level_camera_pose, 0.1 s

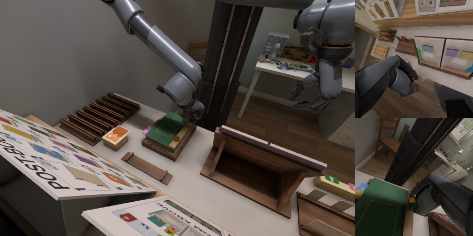R 82 431 510, -1 100 0, 72 0 70, 13, tips 16 31 123, 25 61 124, 6 61 124, -13 42 57. L 385 242 408, -13 90 43, -42 -44 79, 10, tips 17 -33 124, 25 -60 124, 6 -61 125, -14 -61 121. Base. Camera 513, 5 64 77, 100 -8 0
R521608378499600500572500570013t500500500i500500500m500500500r500500500 L596561352487590543458456579010t500500500i500500500m500500500r500500500 B500500500

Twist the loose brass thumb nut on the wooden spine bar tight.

R521608378500600500594499535000t502510497i500497499m500495498 L596560352487590543458456579011m500501499
